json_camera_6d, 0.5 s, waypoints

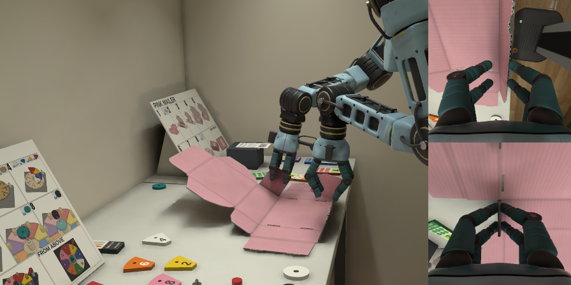R 185 97 1498, -17 95 27, -33 20 -92, 0, tips 19 -6 130, 19 6 130, -19 7 130, -19 -5 130. L 271 115 1262, -2 96 28, 94 12 -32, 25, tips 18 22 131, 19 -20 130, -19 -20 130, -19 21 131. Base. Camera 1263, -4 -98 -20
{"right": {"position": [0.185, 0.097, 1.498], "rotation": [0.927, 0.244, -0.284, -0.335, 0.201, -0.921], "gripper": 0.000, "thumb": [0.019, -0.006, 0.130], "index": [0.019, 0.006, 0.130], "middle": [-0.019, 0.007, 0.130], "ring": [-0.019, -0.005, 0.130]}, "left": {"position": [0.271, 0.115, 1.262], "rotation": [0.344, -0.255, 0.904, 0.939, 0.115, -0.324], "gripper": 0.025, "thumb": [0.018, 0.022, 0.131], "index": [0.019, -0.020, 0.130], "middle": [-0.019, -0.020, 0.130], "ring": [-0.019, 0.021, 0.131]}, "base": [0.000, 0.000, 0.000]}

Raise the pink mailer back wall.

{"right": {"position": [0.203, 0.102, 1.491], "rotation": [0.826, 0.534, -0.179, -0.329, 0.199, -0.923], "gripper": 0.000, "thumb": [0.019, 0.018, 0.115], "index": [0.019, -0.028, 0.105], "middle": [-0.019, -0.027, 0.105], "ring": [-0.019, 0.026, 0.105]}, "left": {"position": [0.186, 0.110, 1.214], "rotation": [0.255, -0.584, 0.770, 0.942, -0.029, -0.334], "gripper": 0.039, "thumb": [0.018, 0.028, 0.131], "index": [0.019, -0.028, 0.131], "middle": [-0.019, -0.028, 0.131], "ring": [-0.019, 0.028, 0.131]}, "base": [0.000, 0.000, 0.000]}
